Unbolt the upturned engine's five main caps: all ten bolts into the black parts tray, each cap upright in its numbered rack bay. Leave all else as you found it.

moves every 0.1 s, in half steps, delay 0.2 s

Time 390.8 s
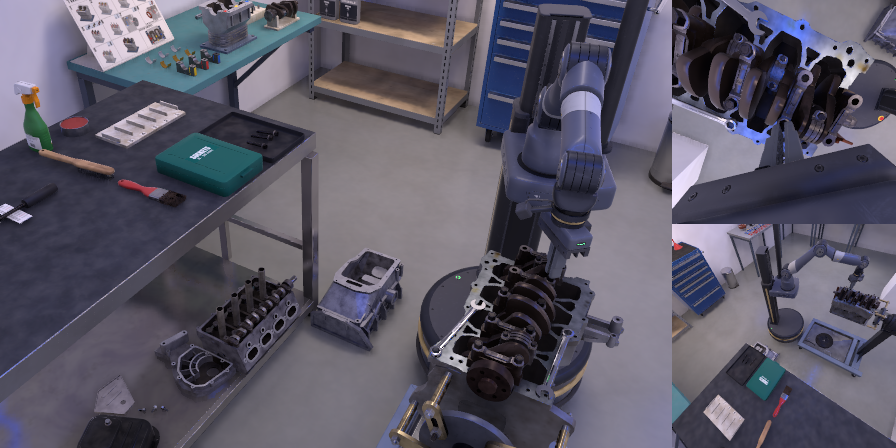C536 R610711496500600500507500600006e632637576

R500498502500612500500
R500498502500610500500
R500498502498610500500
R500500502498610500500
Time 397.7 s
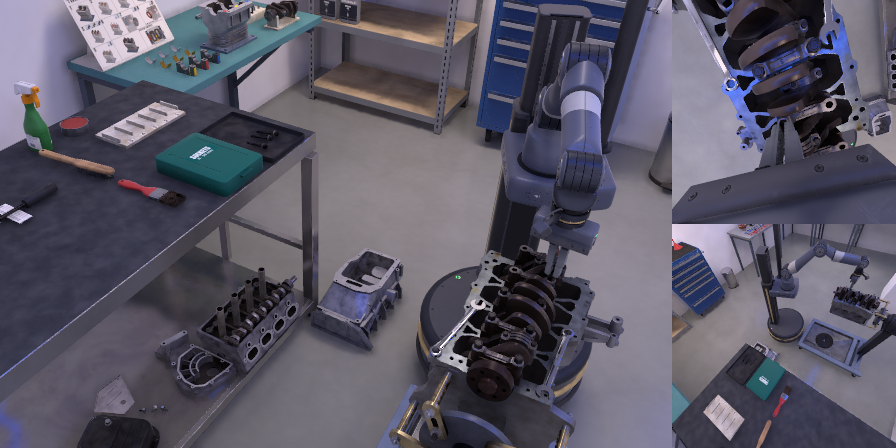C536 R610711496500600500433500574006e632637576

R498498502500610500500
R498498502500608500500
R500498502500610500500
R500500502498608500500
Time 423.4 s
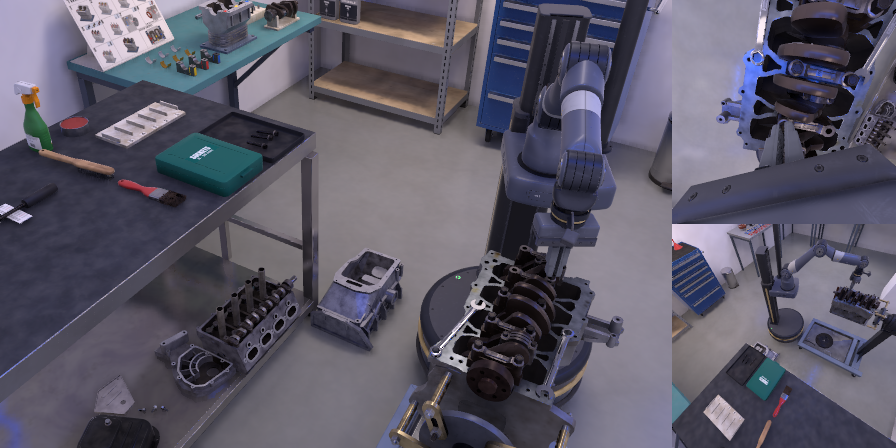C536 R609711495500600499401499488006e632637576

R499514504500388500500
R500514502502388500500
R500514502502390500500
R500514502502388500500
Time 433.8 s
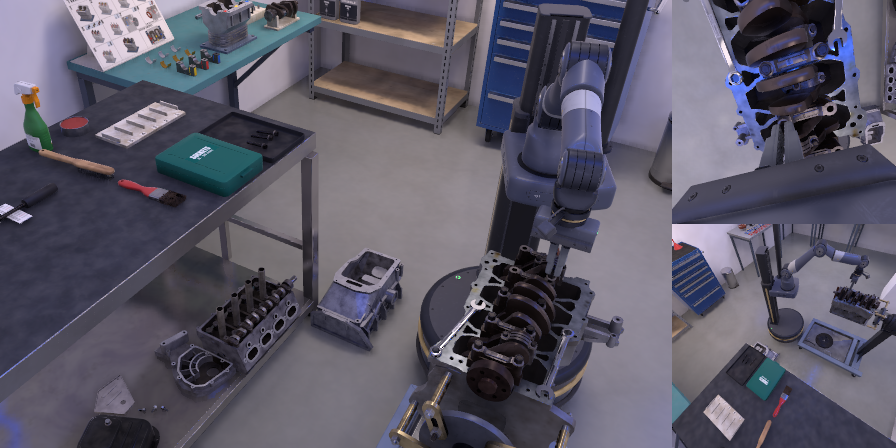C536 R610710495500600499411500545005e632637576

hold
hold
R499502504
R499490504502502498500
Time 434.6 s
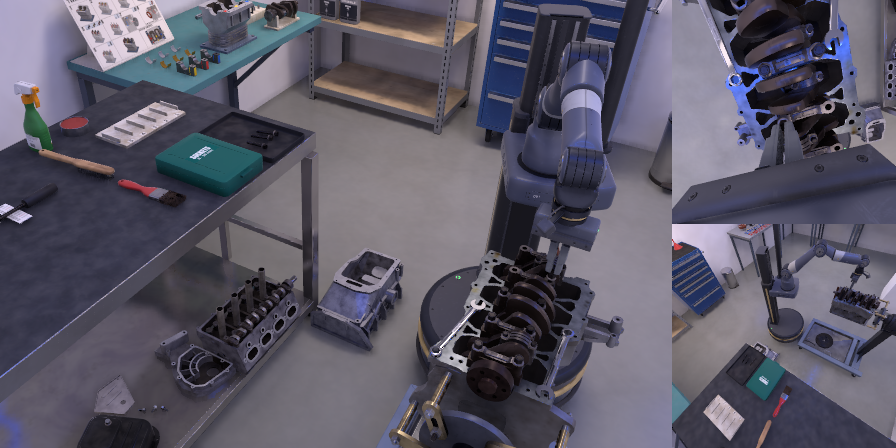C536 R610709495500600500417500556006e632637576

R501498504500608500500
R499498504500610500500
R500500502500610500500
R500500500500610500500
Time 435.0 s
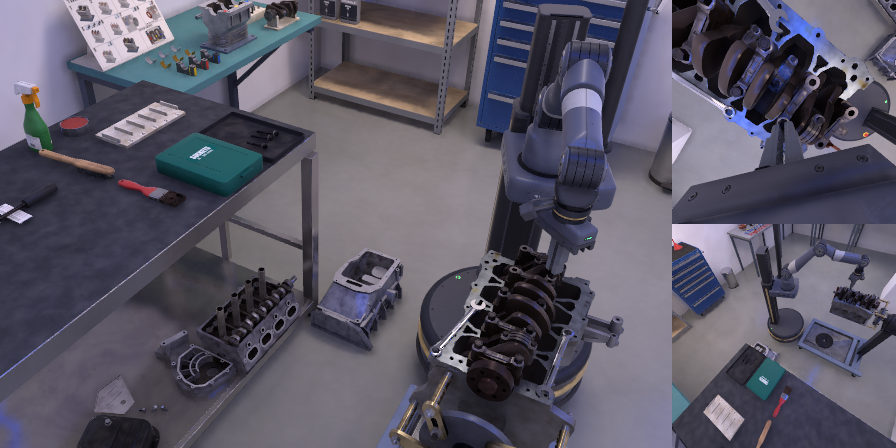C536 R610709496500600500477500597006e632637576

R500500502498610500500
R500498502498610500500
R500498502500610500500
R500498502500610498500
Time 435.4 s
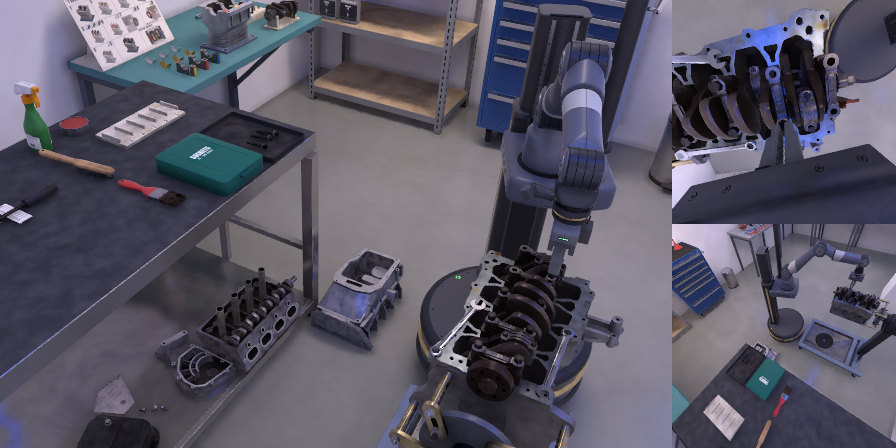C536 R610709496500600499556501583006e632636577

R500500502500610498500
R499498504500608500500
R500498502500608500500
R500498502500610500500
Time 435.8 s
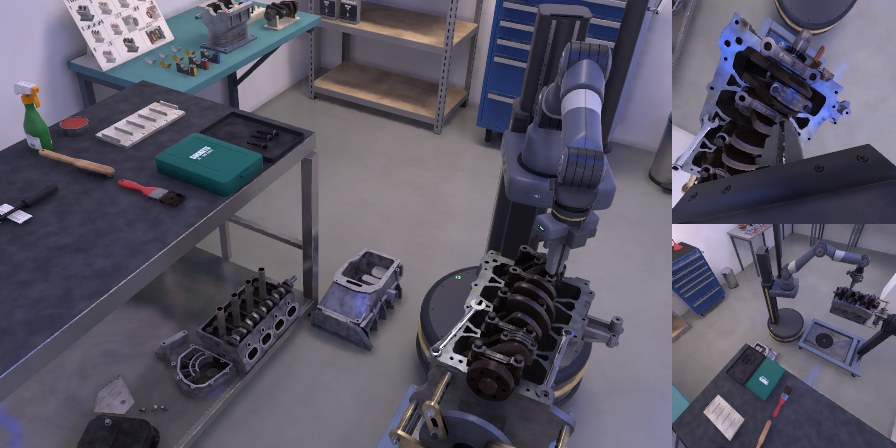C536 R610709496500600500599500516006e632637576

R500500502500612500500
R500500502500610500500
R500498502498610500500
R500498502498610500500
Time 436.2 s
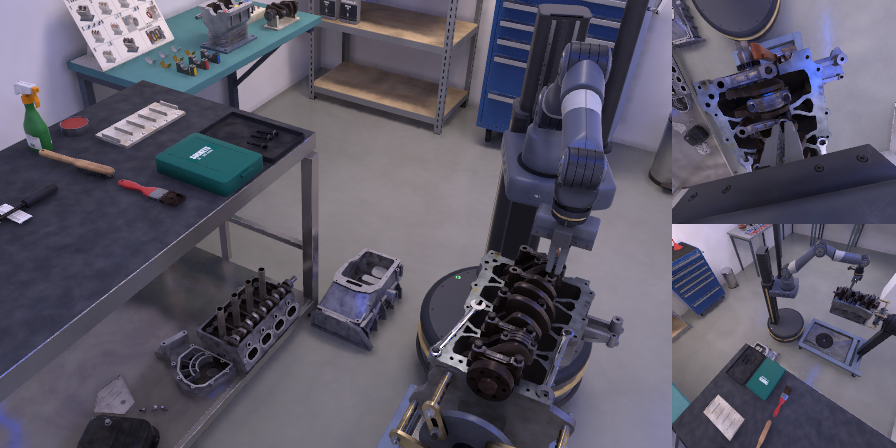C536 R610709495500600500579500438006e632637576

R499498504500608500500
R500500502500610500500
R500498502500610500500
R502498502498610500500
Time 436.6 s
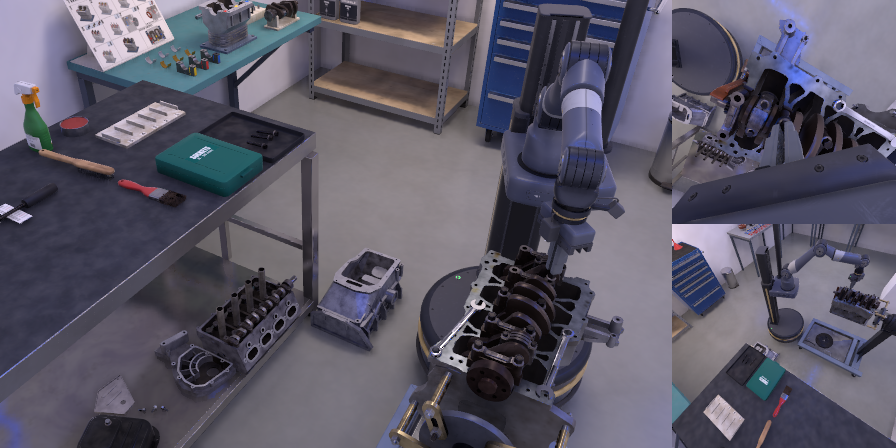C536 R610709496500600500509500400006e632637576

R500498502498610500500
R500498502500610500500
R500498502500608500500
R500500502500610500500
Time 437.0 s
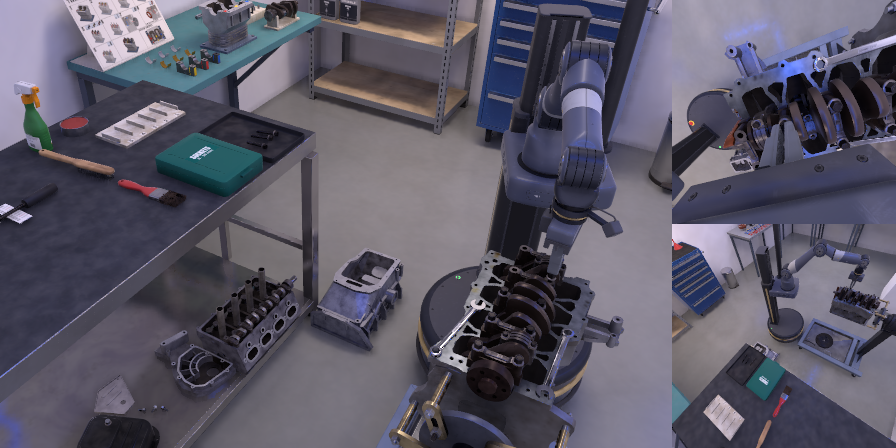C536 R610709496500600500434500425006e632637576

R500498502498612500500
R500498502498604500500
R502502502500564500500
R500508502500524500500
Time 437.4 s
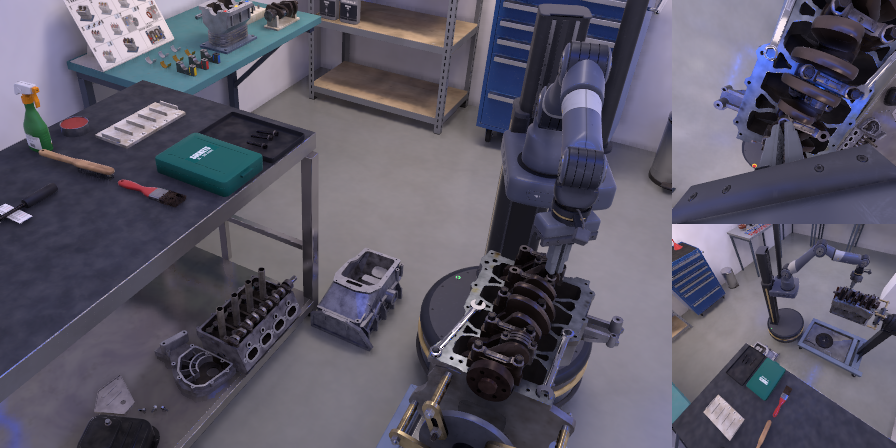C536 R610709496500600500400500496006e632636576

R500514502
R500516502
R500514502
hold
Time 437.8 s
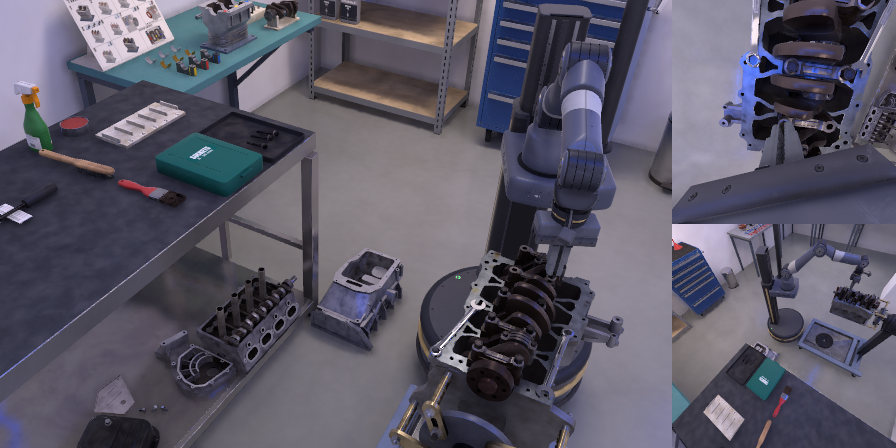C536 R610710495499600499400499507006e632637576

hold
R500514502502484498500
R500514502502464498500
R500514502500432500500
R500514502500404500500
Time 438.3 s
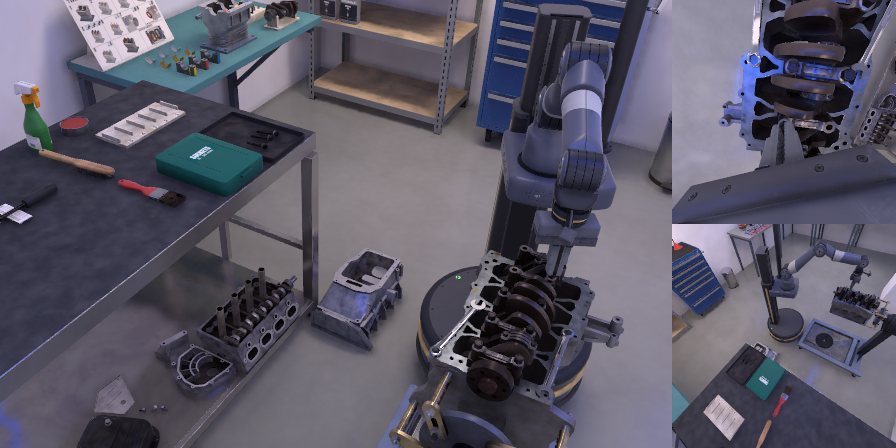C536 R610710495500600500400500499006e632637576

R500514502502392500500
R500514502502390500500
R502514502502388500500
R502514502502388498500
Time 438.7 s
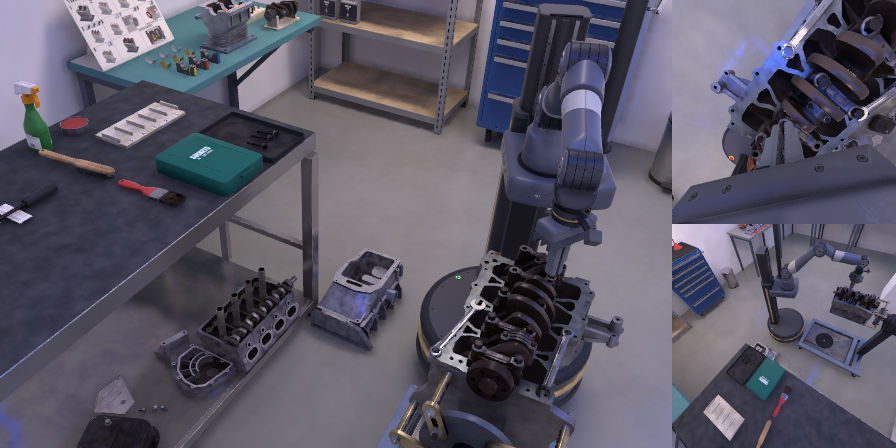C536 R609710496499600499423499436006e632637576

R502514502502386498500
R502514502502388498500
R502514502502388500500
R502514502502390500500
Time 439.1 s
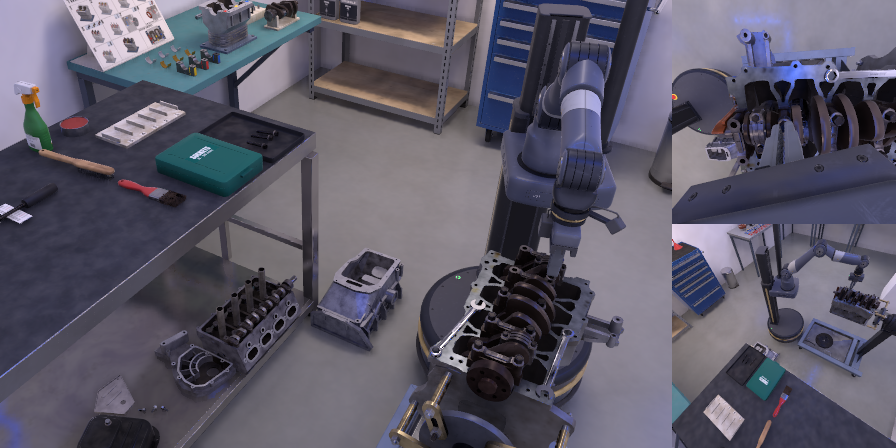C536 R609710496499600499496499400006e632637576

R504514503502388500500
R504514503502388498500
R504516503502388498500
R503516504502386500500
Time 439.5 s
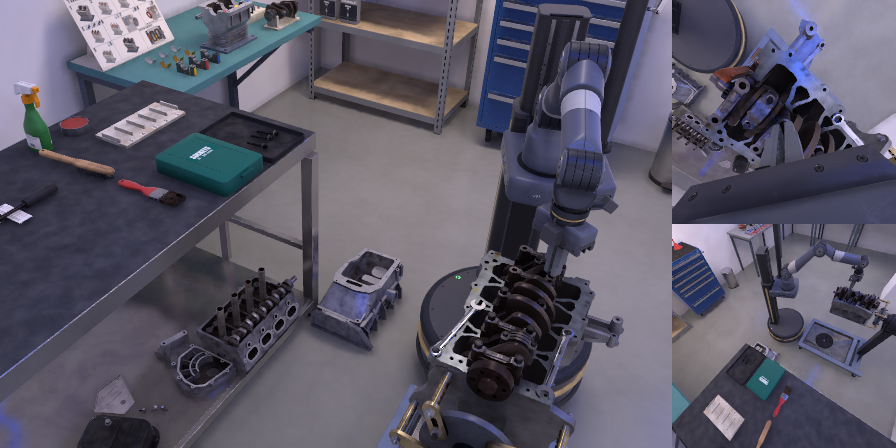C536 R609710495499600499570500428006e632637576

R503516504502388500500
R503514504504390501500
R503514506504388501500
R503514506502388500500
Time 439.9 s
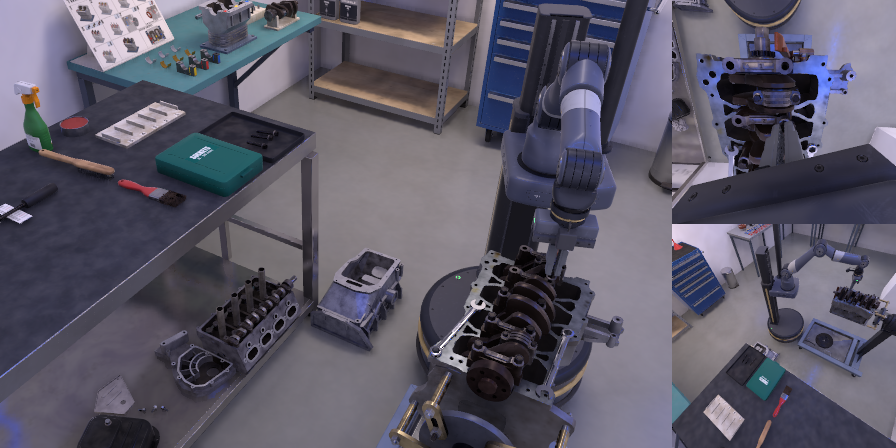C536 R609710495500600499599501513005e632637576

R503516506502388500500
R501516506502390500500
R501516506504388501500
R501516506504386501500
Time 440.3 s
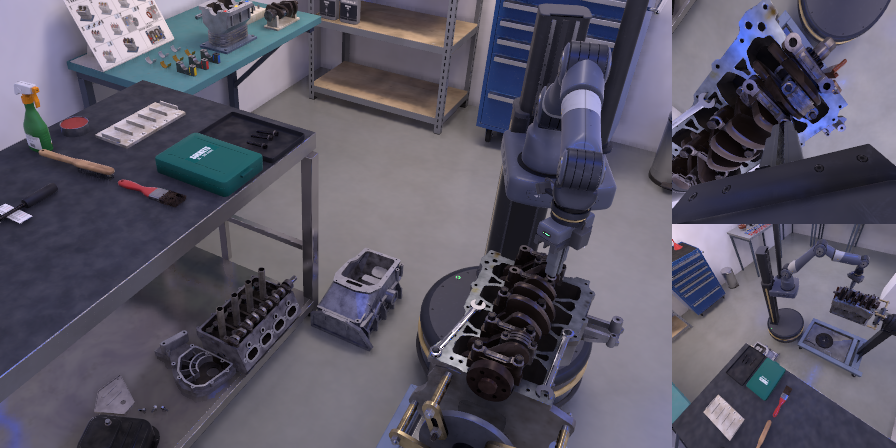C536 R609710495500600498559502581005e632637576

R501516506502388500500
R501516506502390500500
R499516506502388500500
R499516506502388500500
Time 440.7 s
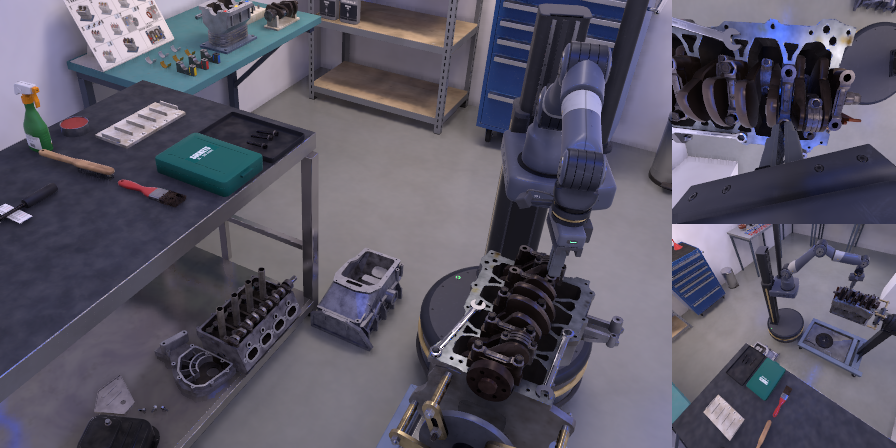C536 R610710495500600499480501598005e632637576

R499516506502388500500
R499516506502396500500
R499516506502434500500
R499516506502474500500
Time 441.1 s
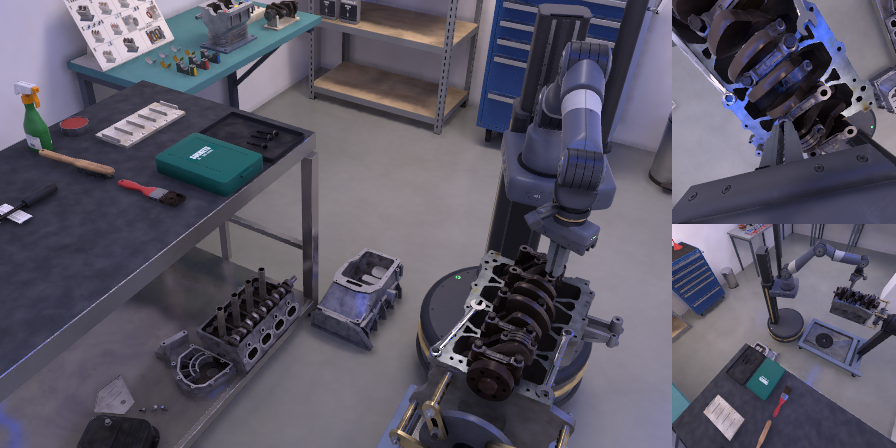C536 R610710495500600499416500554005e632637576

hold
hold
R499502504
R499490504502502498500
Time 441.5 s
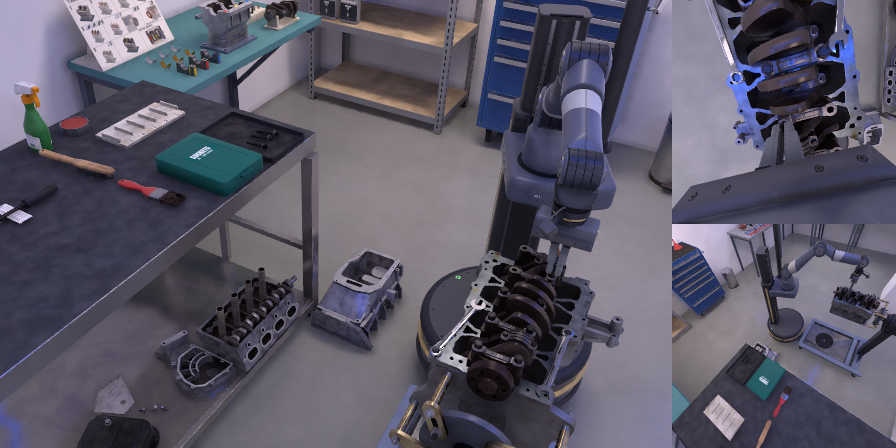C536 R610710495499600499411500545005e632637576

R499488504500514500500
R499492504500534500500
R499498504500566500500
R500498502500594500500
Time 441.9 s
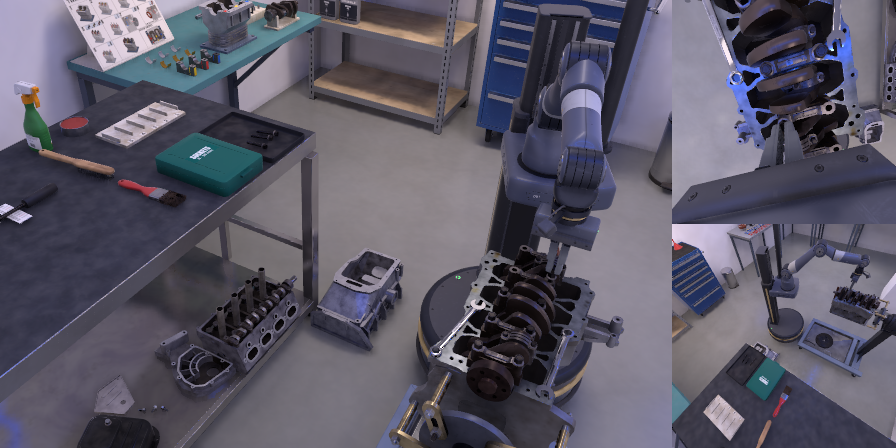C536 R610709496500600500417500556006e632636577

R500498502500608500500
R500500502500610500500
R500500502500610500500
R500498502500608500500
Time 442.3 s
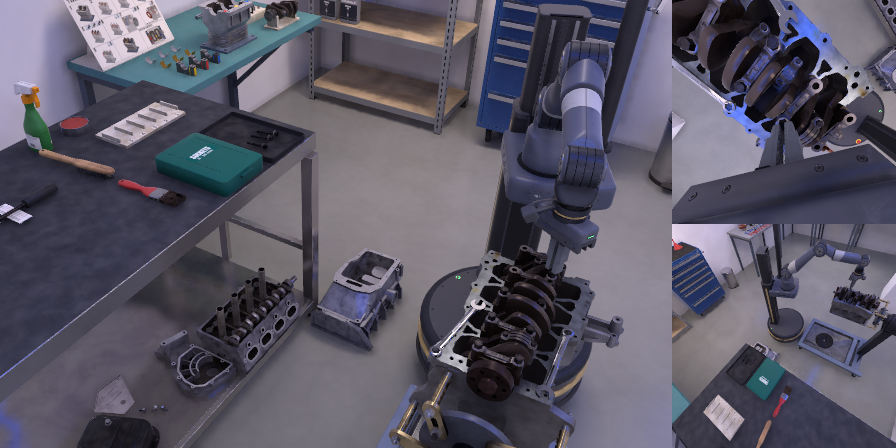C536 R609709496500600500478500598006e632637576

R500498502498608500500
R500500502498610500500
R500498502500610500500
R500498502500610498500
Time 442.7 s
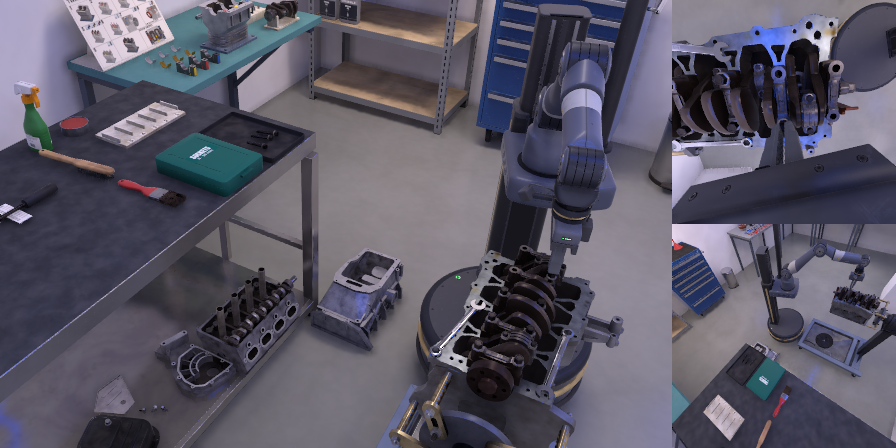C536 R609709496500600499555501583006e632636577

R500498502500610498500
R499498504500610500500
R500500502500610500500
R500500502500610500500
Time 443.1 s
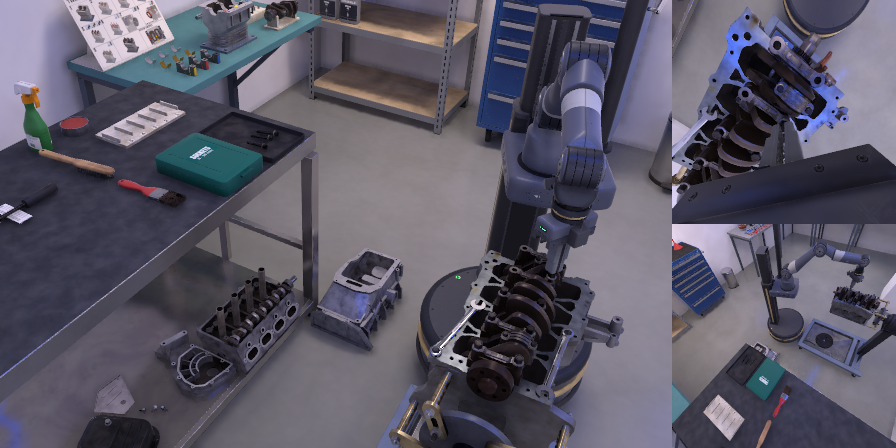C536 R609708496500600500597500526006e632637576

R500500502500610500500
R502498502500610500500
R502498502498608500500
R500498502498612500500
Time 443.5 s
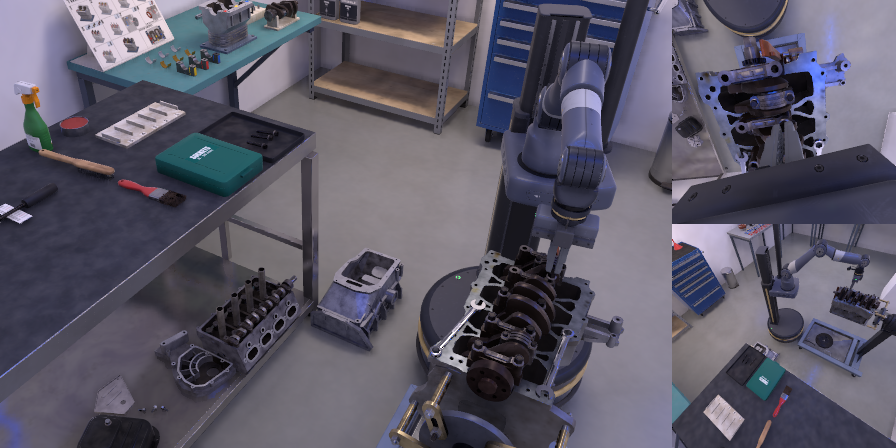C536 R610709496500600500579500439006e632637576

R500498502500610500500
R500498502500608500500
R500500502500610500500
R499498504498610500500
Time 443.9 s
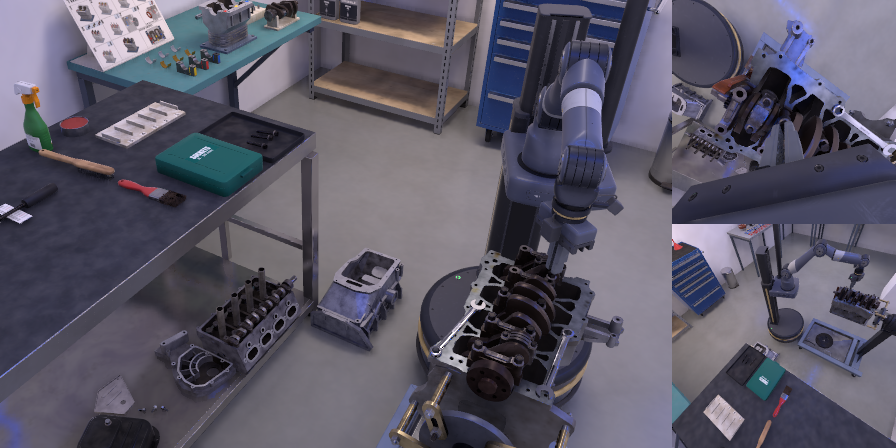C536 R610709495500600500519500402006e632637576

R500498502498610500500
R500498502500610500500
R500500500500608500500
R500500502500610500500
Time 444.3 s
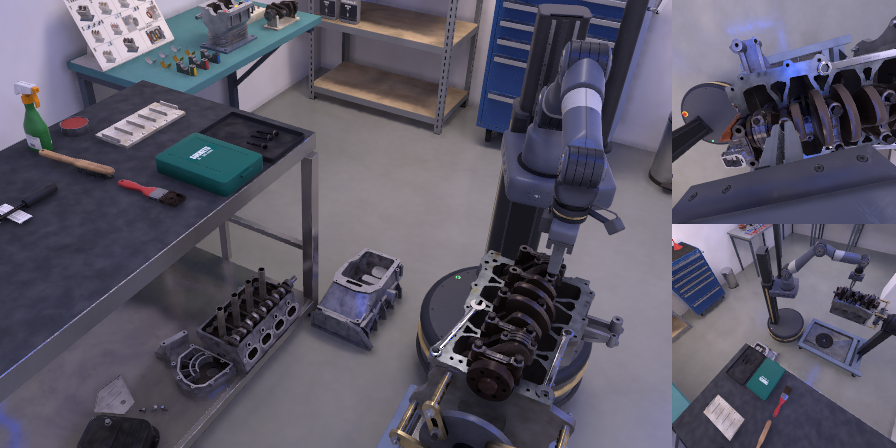C536 R610708496500600500441499419006e632637576

R499498504498610500500
R500498502498602500500
R502502502500562500500
R502510502500524500500
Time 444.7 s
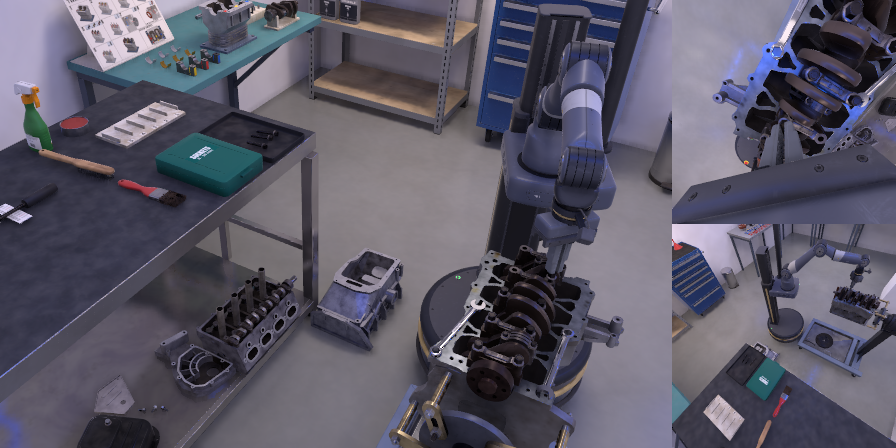C536 R609709496500600500400500496006e632636577

R500514502
R500514502
R500514502
hold
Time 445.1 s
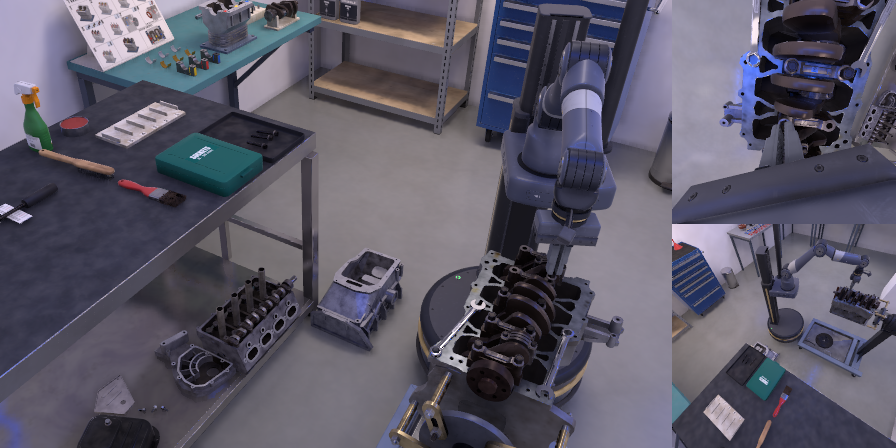C536 R610710496500600499400500507006e632637576

hold
R500516502502484498500
R500516502502462498500
R500516502502430500500
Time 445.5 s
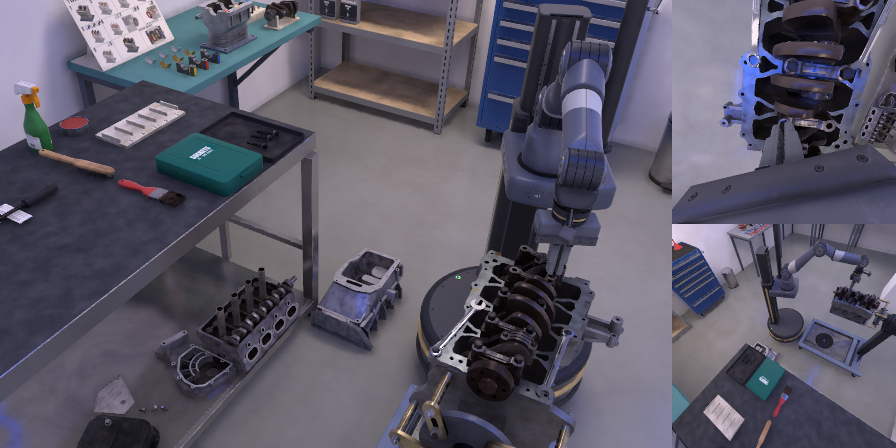C536 R610710496499600499400500503006e632637576

R500516502500404500500
R500516502500390500500
R500514502502388498500
R500514502502388500500
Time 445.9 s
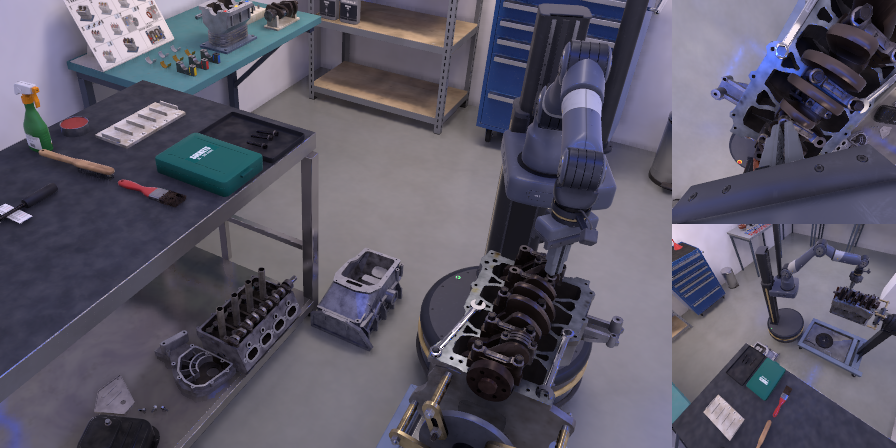C536 R609710496499600499417499444006e632636577

R502514500502390500500
R502514500502388500500
R502514502502386498500
R504514503502388498500
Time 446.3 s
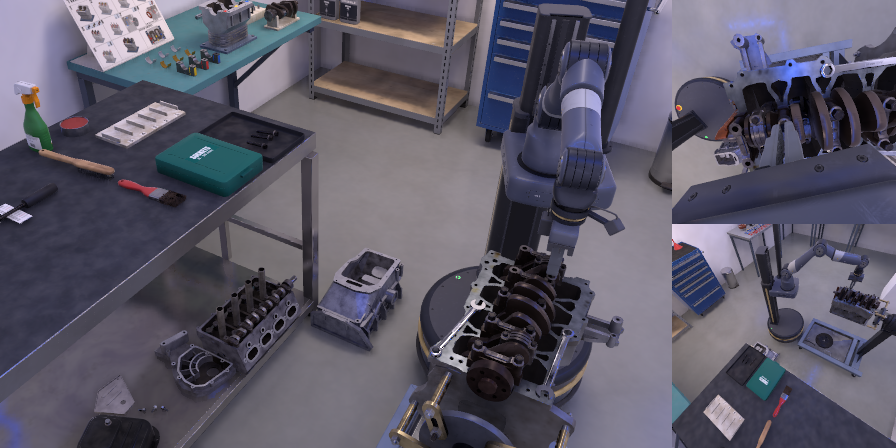C536 R609710496499600499495499400006e632637576

R504514503502388500500
R504514503502388500500
R506514503502388500500
R505514505502386500500
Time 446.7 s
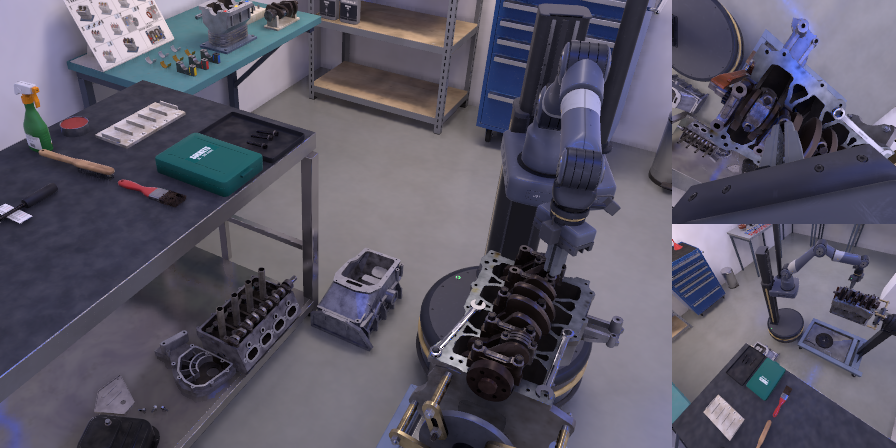C536 R609710495499600499562499421006e632637576

R505514505504388501500
R505514507504388499500
R505514507504388499500
R505514507502388500500
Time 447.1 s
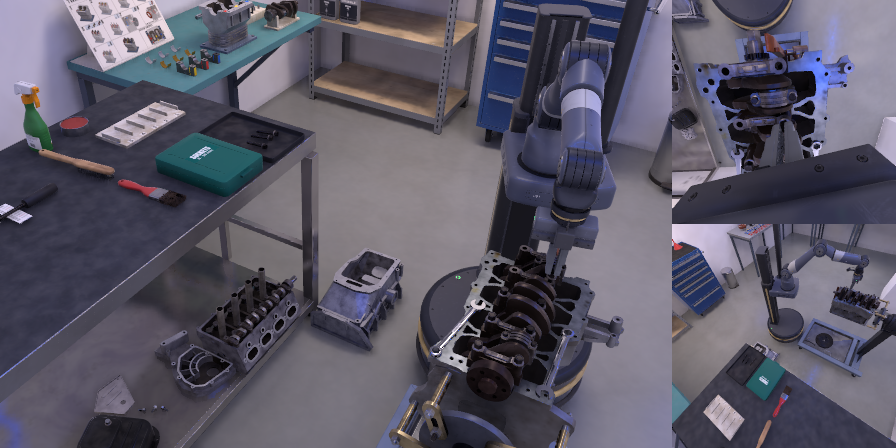C536 R609710495499600499600501492005e632637576

R503514506502388500500
R503514506504388501500
R501514506504388501500
R501514506504390501500
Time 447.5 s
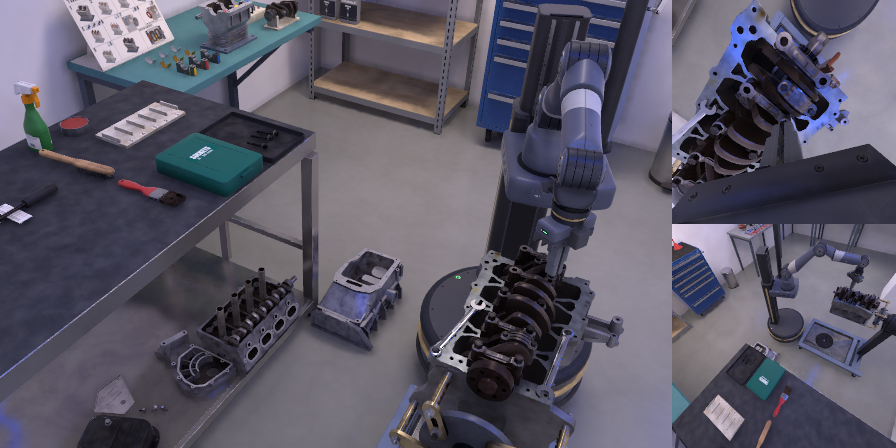C536 R609710495499600499573501568005e632637576

R501514506502388500500
R501514506502388500500
R499514506502388500500
R499514506502388500500
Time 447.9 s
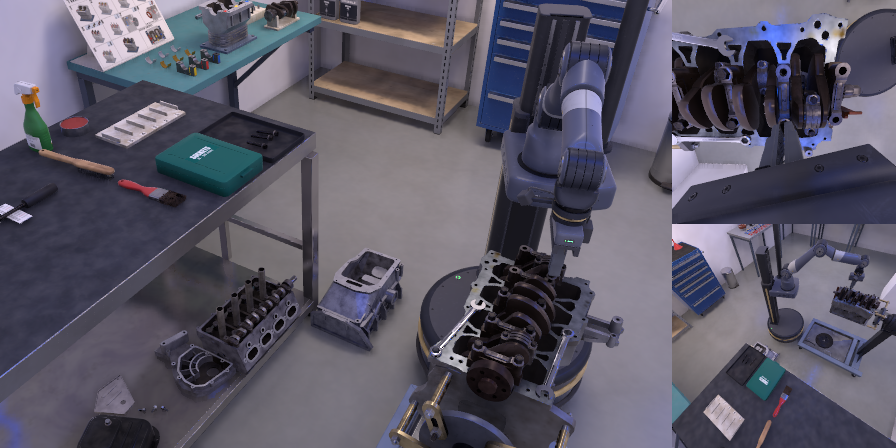C536 R610710495500600499501501600005e632637576

R499514506502388500500
R499514504502388500500
R499514504502398500500
R497514504502434500500
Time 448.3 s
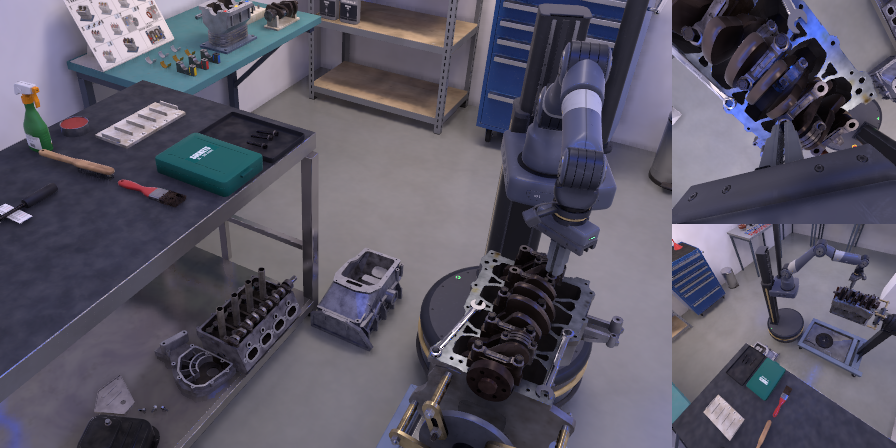C536 R610710495500600499428500569005e632637576

R497514504502474500500
R497514504500494500500
hold
hold
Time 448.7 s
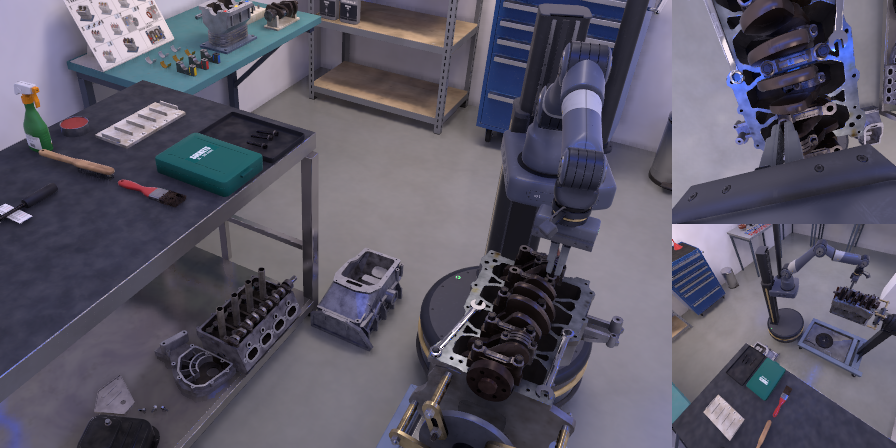C536 R610710495500600499411500545005e632637576

R498502502
R498490502502502500500
R498488502500514500500
R500492502500534500500
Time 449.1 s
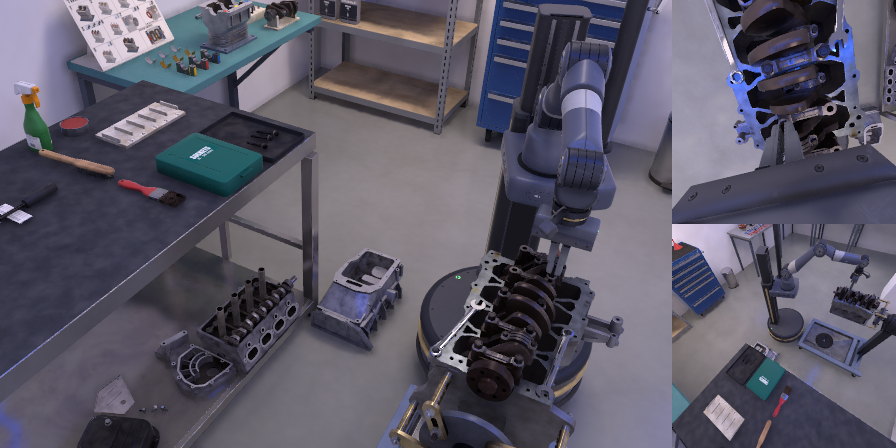C536 R609709495500600500411500546006e632637576

R499498504500566500500
R499498504500592500500
R499498504500606500500
R500500502500610500500
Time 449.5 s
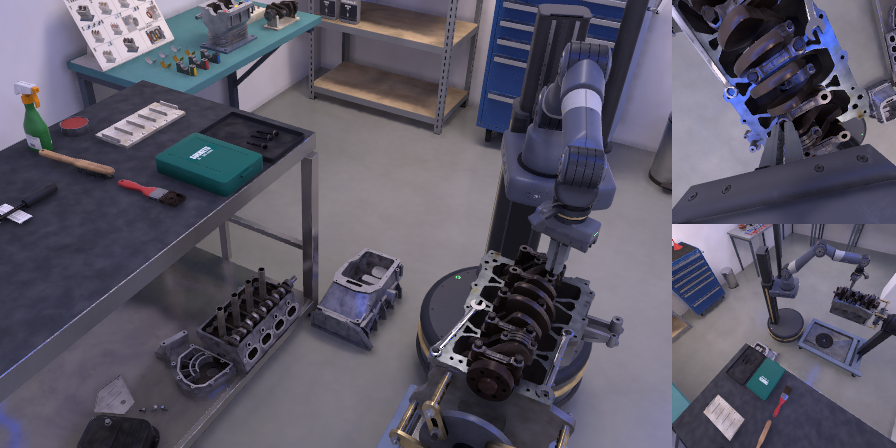C536 R609708496500600500449500586006e632637576

R500500502500610500500
R500498502500610500500
R500498502498608500500
R500500502498610500500
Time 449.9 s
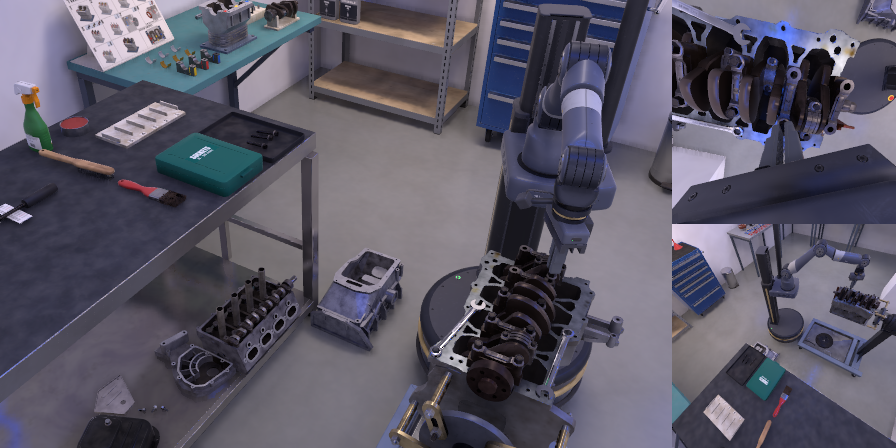C536 R609708496500600500518500598006e632637576

R502500502500610500500
R502500502500612498500
R500498502500610498500
R499498504500610500500
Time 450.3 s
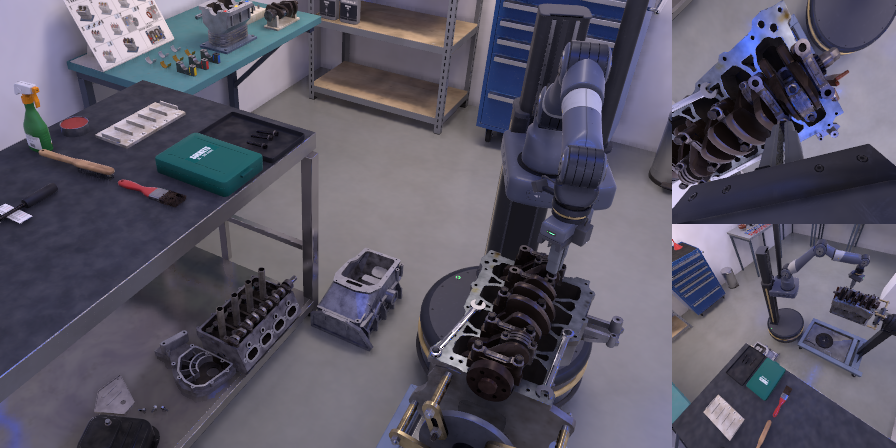C536 R610709495500600500589500545006e632637576

R500498502500610500500
R500498502500608500500
R499498504500610500500
R500500502500610500500
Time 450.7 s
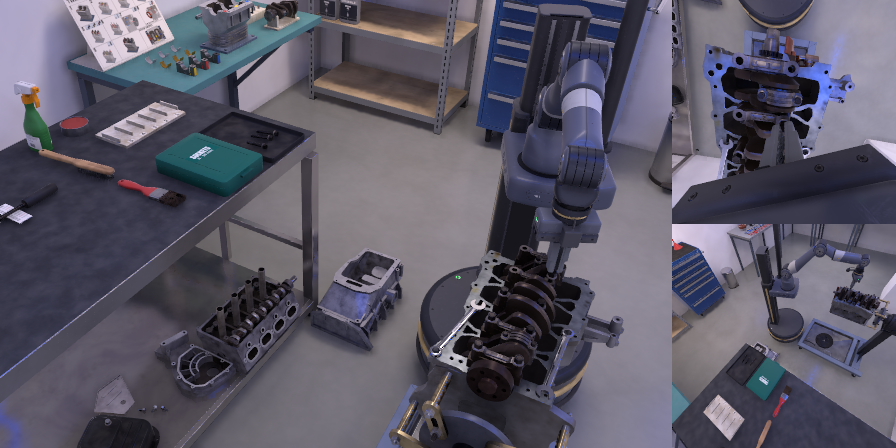C536 R610708496500600500597500476006e632637576

R500498502498608500500
R502498502498610500500
R501498504500610500500
R500500502500610500500
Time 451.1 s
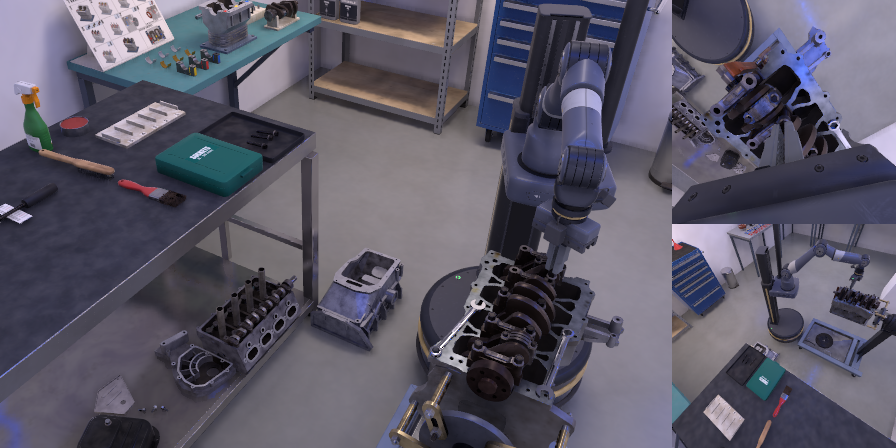C536 R610708496500600500548500412006e632636577

R500500502500610500500
R500498502498610500500
R500498502498608500500
R500498502500610500500
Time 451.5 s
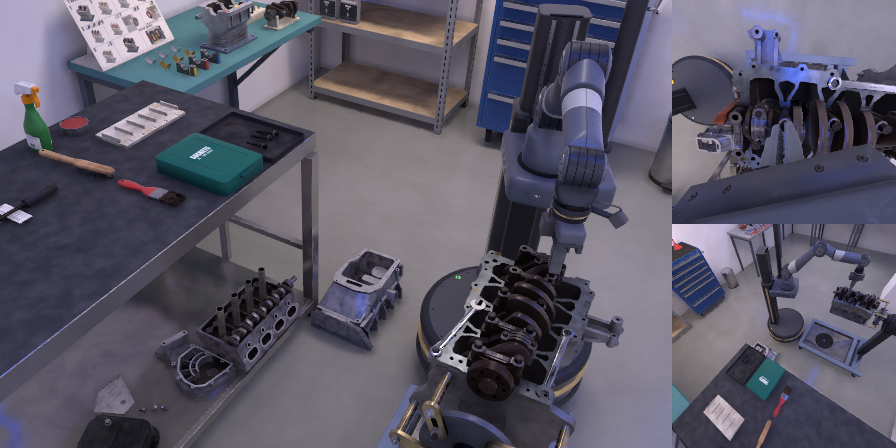C536 R610708496500600500468500405006e632636577

R500498502500610500500
R500498502500608500500
R500498502498610500500
R500500502498602500500
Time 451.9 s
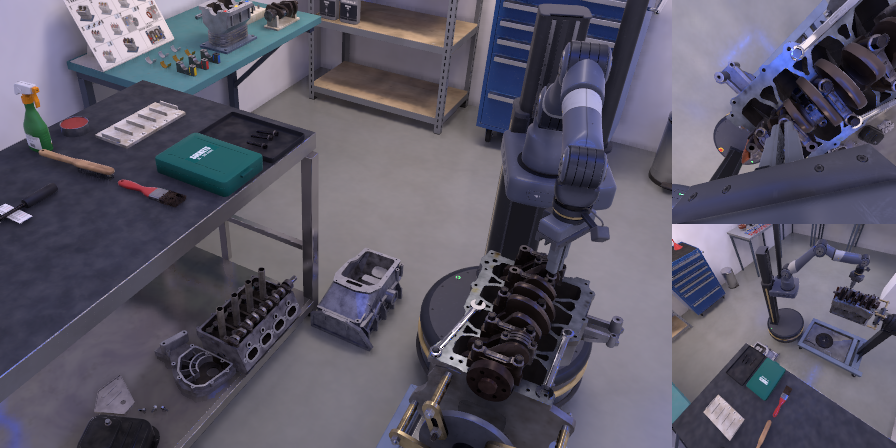C536 R610708496500600500409500459006e632637576

R500502502500566500500
R500508502
R500512502
R501514504500500500500
